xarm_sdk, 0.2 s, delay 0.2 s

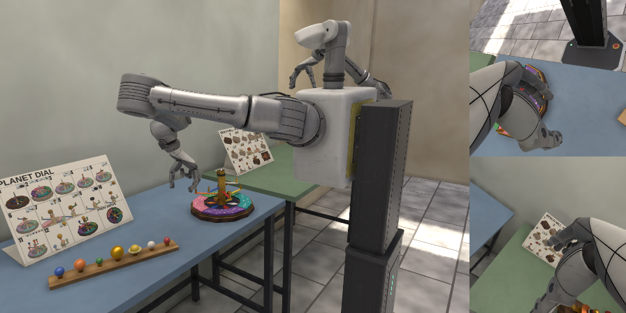R 408 -525 521, 0 0 -100, 100 0 0, 104, tips 9 -10 133, 25 112 135, 7 113 135, -11 113 131. L 543 197 183, 17 18 -97, 63 74 24, 52, tips 13 -17 134, 26 -85 135, 7 -85 135, -11 -44 71. Base. Camera -329 1010 611, 58 -77 -26, -80 -60 -1
right.set_servo_cartesian([407.9, -525.4, 521.2, -179.9, -0.2, 90.0])
right.set_gripper_position(850)
right.move_thumb(8.8, -9.9, 133.1)
right.move_index(24.9, 112.3, 134.9)
right.move_middle(6.5, 112.7, 135.3)
right.move_ring(-11.4, 113.1, 131.3)
left.set_servo_cartesian([543.0, 196.9, 182.7, 165.8, 0.7, 139.6])
left.set_gripper_position(427)
left.move_thumb(13.0, -16.9, 134.0)
left.move_index(25.6, -85.2, 135.4)
left.move_middle(6.6, -85.3, 135.2)
left.move_ring(-10.6, -43.6, 71.0)
base.move(0.0, 0.0, 0.0)

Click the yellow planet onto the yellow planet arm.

right.set_servo_cartesian([408.3, -525.2, 521.5, -179.9, 0.0, 90.0])
left.set_servo_cartesian([538.5, 311.5, 151.2, 158.2, 1.3, 178.6])
left.set_gripper_position(429)
left.move_thumb(13.0, -16.7, 134.0)
left.move_index(25.6, -84.7, 135.4)
left.move_middle(6.6, -85.7, 135.2)
left.move_ring(-10.6, -43.8, 70.5)
base.move(0.0, 0.1, 0.0)
